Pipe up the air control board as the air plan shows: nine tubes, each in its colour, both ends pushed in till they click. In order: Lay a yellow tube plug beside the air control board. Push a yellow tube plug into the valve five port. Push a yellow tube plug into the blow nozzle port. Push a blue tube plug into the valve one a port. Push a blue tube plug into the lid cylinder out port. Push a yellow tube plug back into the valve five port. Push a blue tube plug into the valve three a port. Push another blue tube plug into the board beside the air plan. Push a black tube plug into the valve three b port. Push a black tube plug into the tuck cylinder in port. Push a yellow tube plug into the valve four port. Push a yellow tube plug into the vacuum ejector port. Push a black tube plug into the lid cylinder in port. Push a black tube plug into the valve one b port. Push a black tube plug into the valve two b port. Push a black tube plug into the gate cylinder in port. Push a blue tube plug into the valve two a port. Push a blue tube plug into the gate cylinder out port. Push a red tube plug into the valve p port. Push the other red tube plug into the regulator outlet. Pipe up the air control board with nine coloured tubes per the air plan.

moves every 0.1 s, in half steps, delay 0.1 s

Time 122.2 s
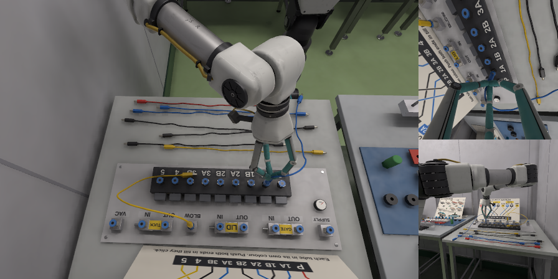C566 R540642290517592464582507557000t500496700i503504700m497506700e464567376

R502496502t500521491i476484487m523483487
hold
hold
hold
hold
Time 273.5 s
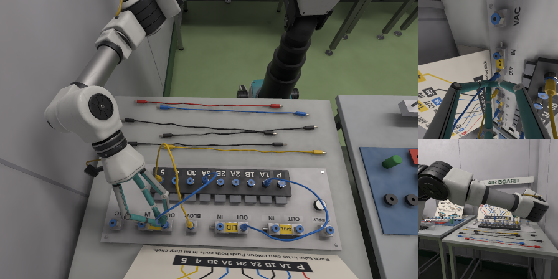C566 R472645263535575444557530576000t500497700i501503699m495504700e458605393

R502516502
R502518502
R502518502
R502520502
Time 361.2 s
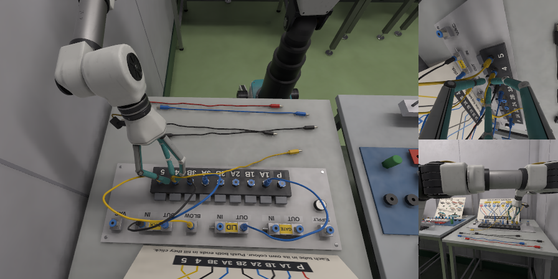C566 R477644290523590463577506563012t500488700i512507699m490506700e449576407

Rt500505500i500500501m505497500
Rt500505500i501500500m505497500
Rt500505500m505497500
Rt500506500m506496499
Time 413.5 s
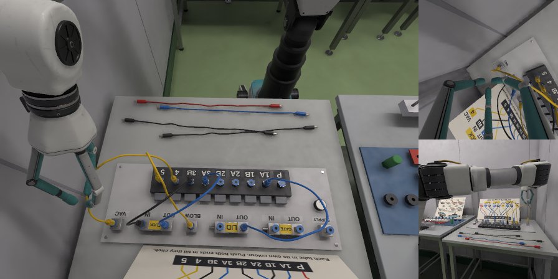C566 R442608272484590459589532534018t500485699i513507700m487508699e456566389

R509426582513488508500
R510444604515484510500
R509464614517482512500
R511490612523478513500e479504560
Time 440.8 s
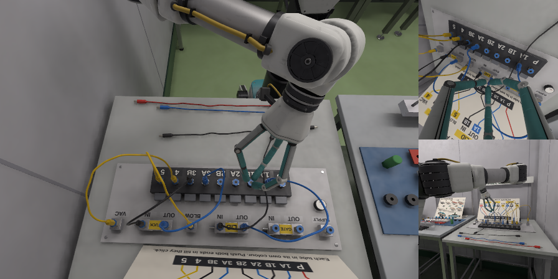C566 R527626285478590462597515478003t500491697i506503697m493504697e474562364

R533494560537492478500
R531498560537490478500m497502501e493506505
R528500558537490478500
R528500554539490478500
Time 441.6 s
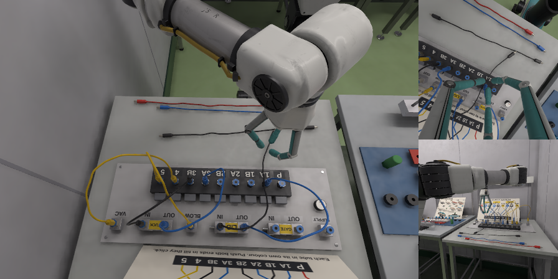C566 R538627306505600505600495491018t500485700i513508699m487507699e474565364

R520522533537490478500
R519534528537490478500
R517550526537490478500
R515562524537492478500t500501500i499499500m501500500
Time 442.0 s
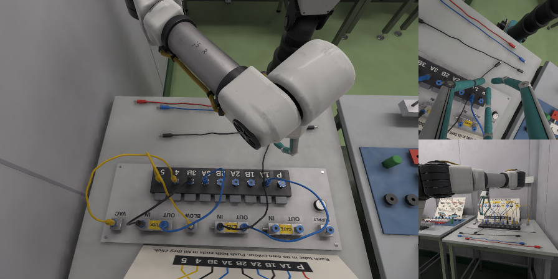C566 R542631311515596524599486495017t500485700i513508699m487507699e475569362

R515572524537492478500
R517578524537492478500
R517580524537492478500
R517580526535492480500i501500500
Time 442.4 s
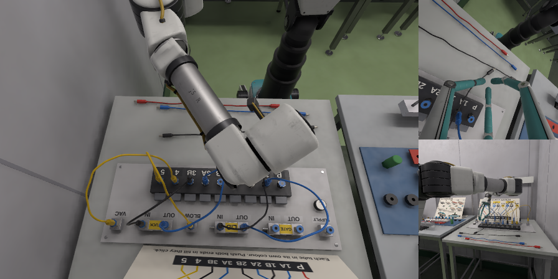C566 R545644317526584548596473495015t500486700i512507699m488507699e480581358

R517578528528492483500
R517574530519494488500
R513562526513496493500
R510548521509498495500
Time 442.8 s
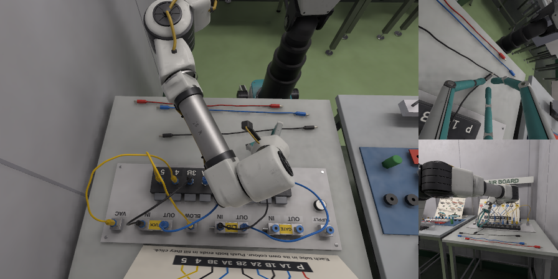C566 R548656322531574560594466494016t500486700i513507699m488507699e484590356

R507528513
hold
hold
hold
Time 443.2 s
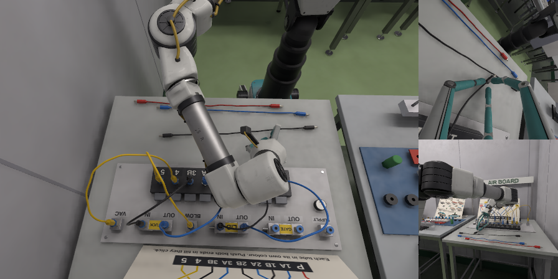C566 R548660324531572562593465494016t500486700i513507699m488507699e484592356

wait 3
R502498502
hold
hold
R502500502
R502504502
R504510502
R504512502
R504512502
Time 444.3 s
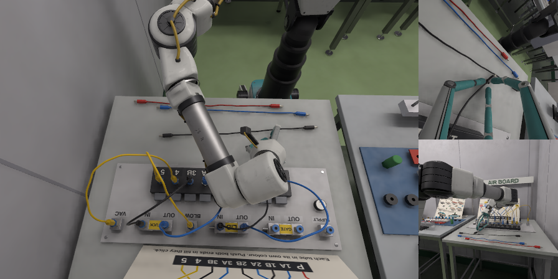C566 R548661324531572562593465494016t500486700i513507699m488507699e484593356

R502512502500502502500
R502510502
R502506502
R504504502498500500500
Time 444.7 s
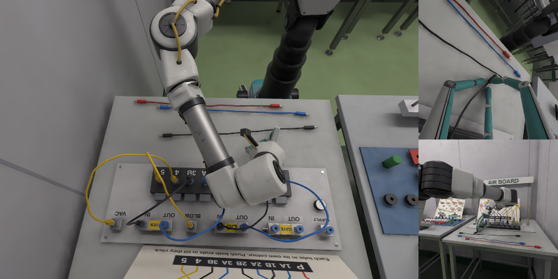C566 R548664324531572562594465493016t500486700i513507699m488507699e485594356

hold
R504502502
hold
R502498502
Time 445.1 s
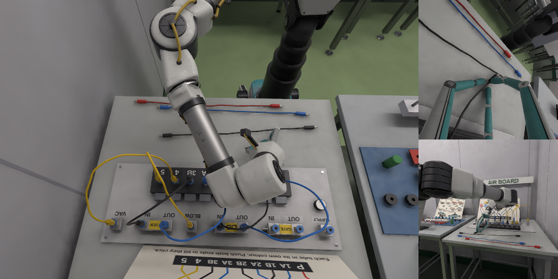C566 R549664324532573561593465493015t500487699i513507699m488507699e485594356

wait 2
Rt500498500
hold
Rt500498501
Rt500500501i499500500m501499500
R502500500t500504500i496498500m504497500
R502504500t500505500
R504506500t500505500i496498500m504498500
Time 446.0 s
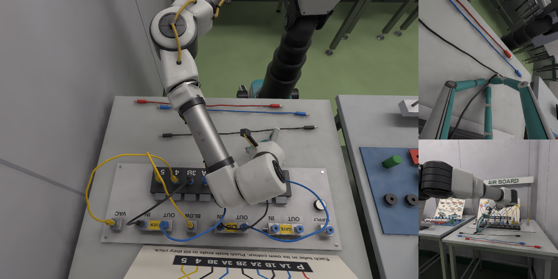C566 R549665323532573561593465493008t500490699i510505699m491505699e485594356

Rt500504500i496498500m504498500
R504504502t500504500i496498500m504498500
R502506502t500504500i496498500m504497500
Rt500505500i496497500m505496500
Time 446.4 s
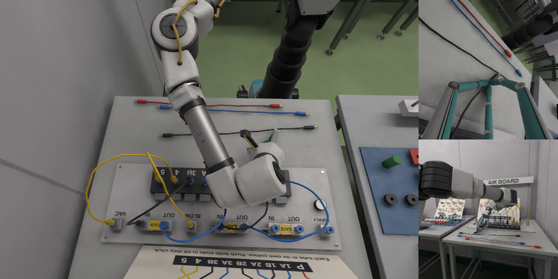C566 R549665323532573561593465493002t500494700i507504700m493505700e485594356

Rt500505500i495497500
Rt500506499i494496499m501497499
R504506504t500502499i493496499
Ri493495499
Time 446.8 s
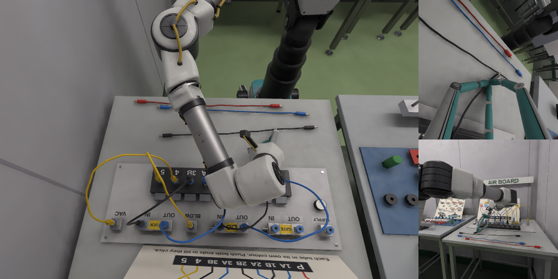C566 R548665323532572561593465493001t500495700i506504701m493506701e485594356

hold
Rt500504499i495497498m504496498
Rt500512495i486492493m514491493
Rt500519492i477487488m522486489
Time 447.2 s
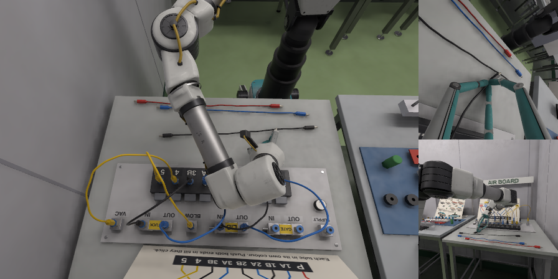C566 R549665323532572561593465493000t500495700i506503700m494505700e485594356

R504498504t500521490i473484486m526483486
R502486502t500520491
R502478502
R502470502t500516494i481488491m519487491
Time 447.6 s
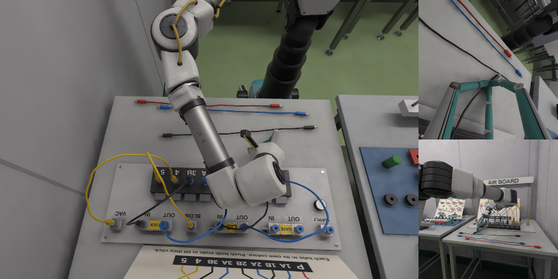C566 R549664323532573561593465493000t500496699i503503699m495505699e485594356

R502468500t500510497i488492495m512491495
R502466500i489492495
R500466500m512491495
R500468500
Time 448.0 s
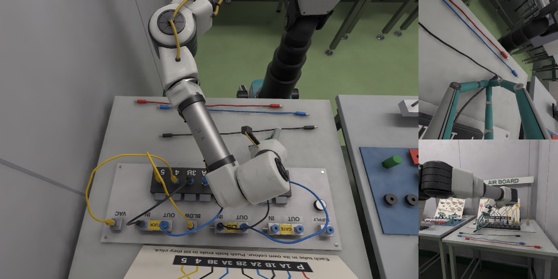C566 R549659323532573561593465493000t500495700i503503700m495505700e484592356

R500476500
hold
R502492502
hold
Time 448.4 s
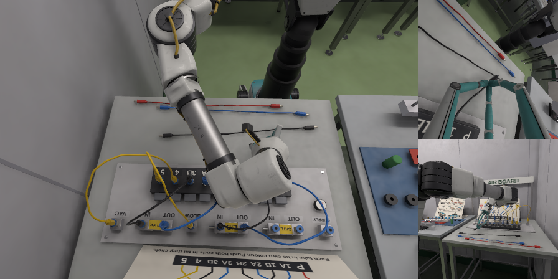C566 R548656323532573561593465493000t500495700i503503700m495505700e484591356

hold
hold
hold
R502486502496498504500
R502470502489496505500
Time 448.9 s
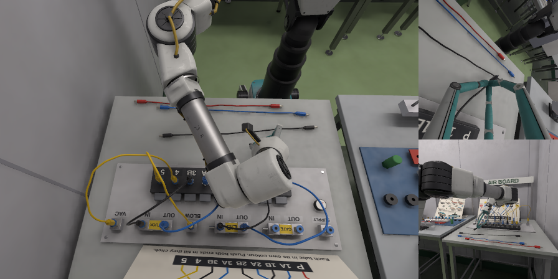C566 R548656323532573561593465493000t500495700i503503700m495505700e484591356

R502450502481494508500
R502436504473492509500
R502428504468492512500
R502426504464490514500
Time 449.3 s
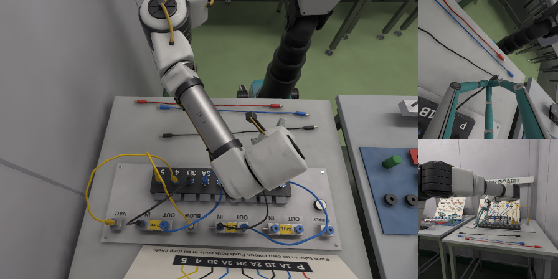C566 R548647322525582551595470502000t500495700i503503700m495505700e480584358

R500430504464490514500
R498436504464490514500
R496442502464490514500
R496446502464490514500
